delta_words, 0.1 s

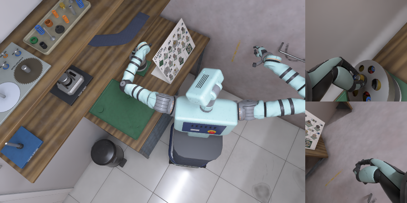R 564 1188 735, 1 97 26, 3 -26 97, 0, tips 28 65 80, 24 92 102, 4 34 54. L -237 1370 895, -1 100 0, 84 1 -54, 7, tips 13 -26 104, 13 -54 105, 6 -36 62. Base. Camera 2351, -8 93 35, 100 8 0

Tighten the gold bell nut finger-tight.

R right 0t500500500i500500500m500500500 L left 1 down 1 cw 2 close 7t500495498i501509498m500500498 B500500500
